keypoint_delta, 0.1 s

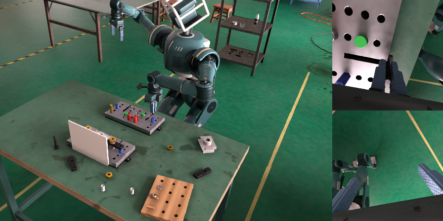R -286 737 1939, 0 100 0, -57 0 82, 110. L -20 953 1401, 0 100 0, 51 0 86, 9. Base. Camera 1003, 3 56 83, 100 -5 0

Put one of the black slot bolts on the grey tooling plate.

R500500500 L497499496496500492505500507 B500500500
